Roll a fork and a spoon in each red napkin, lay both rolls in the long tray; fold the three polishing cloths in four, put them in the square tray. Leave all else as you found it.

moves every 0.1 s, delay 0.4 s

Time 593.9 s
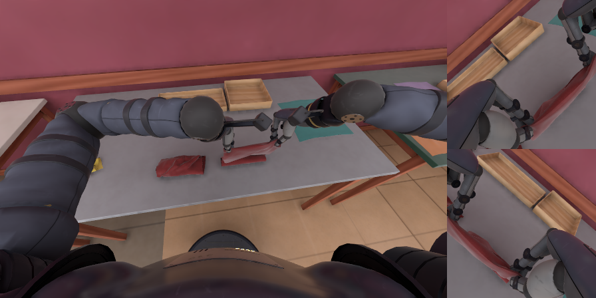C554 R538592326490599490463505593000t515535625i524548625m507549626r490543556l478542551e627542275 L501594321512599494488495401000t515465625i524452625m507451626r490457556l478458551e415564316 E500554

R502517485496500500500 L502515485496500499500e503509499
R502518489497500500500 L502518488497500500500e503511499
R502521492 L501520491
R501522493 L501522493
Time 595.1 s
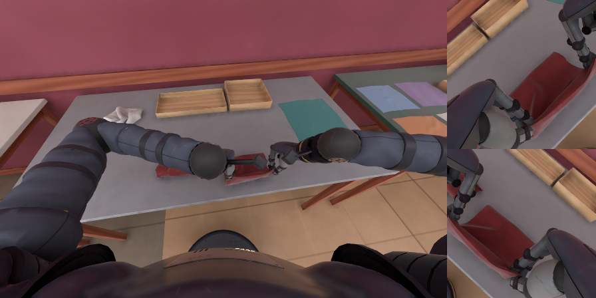C554 R540616312491598481463514592000t515535625i524548625m507549626r490543556l478542551e629550271 L503617307514598485489486402000t515464625i524452625m507451626r490457556l478458551e417575314 E500554

R500522499503500500500 L500522499502500500500
R500523499503500500500 L500523499502500501500
R500522499e497509504 L500522499502500501500
R500517500501500501500e497505504 L500516500502500500500
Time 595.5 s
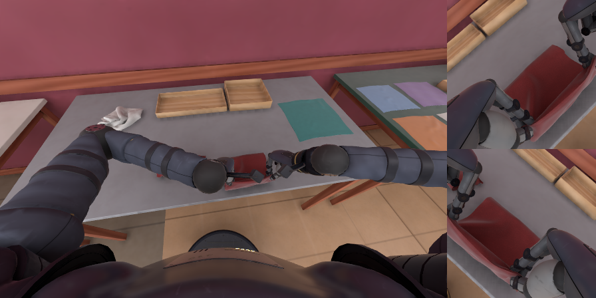C554 R540626312490598486463510592000t515535625i524548625m507549626r490543556l478542551e629555271 L503626307514598489488491401000t515465625i524452625m507451626r490457556l478458551e417580312 E500554

R500511500501500501500 L500510500
R500506499501500500500 L500505499
hold
L500500500
